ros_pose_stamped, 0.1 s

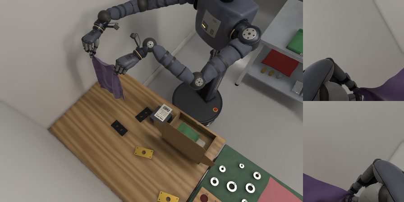R 777 -208 512, 48 35 -81, 75 32 58, 0, tips 13 38 125, 17 50 125, 7 45 63, -10 43 56, -22 42 51. L 715 -29 512, 61 -6 -79, -79 -13 -60, 0, tips 16 -40 125, 17 -53 126, 7 -45 63, -10 -43 56, -22 -42 51. Base. Camera 854 600 1386, -20 -40 -89, -84 54 -5
right_pose: {position: {x: 0.7771, y: -0.2084, z: 0.5116}, orientation: {x: 0.506, y: 0.805, z: 0.289, w: 0.116}}
right_gripper: {position: 0.0000}
right_thumb: {thumb_x: 0.0135, thumb_y: 0.0378, thumb_z: 0.1249}
right_index: {index_x: 0.0168, index_y: 0.0500, index_z: 0.1252}
right_middle: {middle_x: 0.0066, middle_y: 0.0448, middle_z: 0.0627}
right_ring: {ring_x: -0.0098, ring_y: 0.0426, ring_z: 0.0557}
right_little: {little_x: -0.0221, little_y: 0.0420, little_z: 0.0510}
left_pose: {position: {x: 0.7153, y: -0.0287, z: 0.5120}, orientation: {x: -0.705, y: 0.632, z: -0.259, w: 0.191}}
left_gripper: {position: 0.0000}
left_thumb: {thumb_x: 0.0157, thumb_y: -0.0401, thumb_z: 0.1250}
left_index: {index_x: 0.0173, index_y: -0.0535, index_z: 0.1263}
left_middle: {middle_x: 0.0066, middle_y: -0.0448, middle_z: 0.0625}
left_ring: {ring_x: -0.0100, ring_y: -0.0432, ring_z: 0.0559}
left_little: {little_x: -0.0218, little_y: -0.0417, little_z: 0.0511}
base: {forward: 0.0000, left: 0.0000, turn_left: 0.000}

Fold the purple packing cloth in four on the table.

right_pose: {position: {x: 0.7771, y: -0.2086, z: 0.5111}, orientation: {x: 0.506, y: 0.804, z: 0.289, w: 0.116}}
right_gripper: {position: 0.0005}
right_thumb: {thumb_x: 0.0170, thumb_y: 0.0559, thumb_z: 0.1178}
right_index: {index_x: 0.0203, index_y: 0.0328, index_z: 0.1178}
right_middle: {middle_x: 0.0066, middle_y: 0.0448, middle_z: 0.0626}
right_ring: {ring_x: -0.0099, ring_y: 0.0422, ring_z: 0.0559}
right_little: {little_x: -0.0215, little_y: 0.0414, little_z: 0.0512}
left_pose: {position: {x: 0.7150, y: -0.0290, z: 0.5123}, orientation: {x: -0.705, y: 0.633, z: -0.255, w: 0.194}}
left_gripper: {position: 0.0006}
left_thumb: {thumb_x: 0.0167, thumb_y: -0.0585, thumb_z: 0.1183}
left_index: {index_x: 0.0194, index_y: -0.0343, index_z: 0.1182}
left_ring: {ring_x: -0.0102, ring_y: -0.0435, ring_z: 0.0557}
left_little: {little_x: -0.0213, little_y: -0.0413, little_z: 0.0516}
